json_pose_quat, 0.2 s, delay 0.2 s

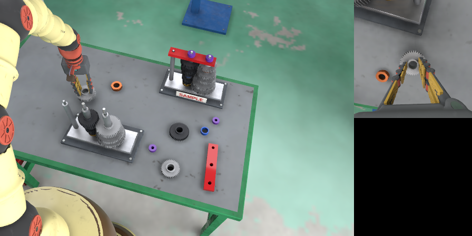R 627 208 61, 0 0 -100, -33 94 0, 35. Base. Camera 31 -310 1007, 53 9 -85, 28 -96 7
{"arm": {"position": [0.627, 0.208, 0.061], "rotation": [0.002, 0.168, -0.986, 0.002], "gripper": 0.035}, "base": [0.000, 0.000, 0.000]}

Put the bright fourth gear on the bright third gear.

{"arm": {"position": [0.594, 0.169, 0.142], "rotation": [0.002, 0.136, -0.991, 0.005], "gripper": 0.025}}
